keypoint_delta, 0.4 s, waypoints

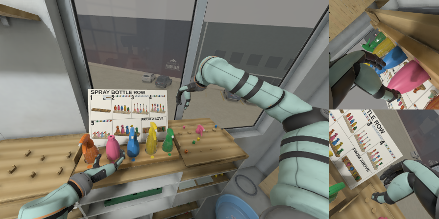R 105 222 454, 0 100 0, -48 0 87, 32, tips 12 17 105, 18 62 105, 3 62 105. L -171 383 284, -24 18 96, -97 0 -24, 64, tips 13 -1 104, 18 -78 105, 3 -78 105. Base. Head -31 19. Camera 488, 5 49 87, 99 -10 0

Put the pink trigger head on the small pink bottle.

R572499547474500495527501499t500500500i500500500m500500500 L498500503496499500505499502t500501500i500500500m500499500 B500500500
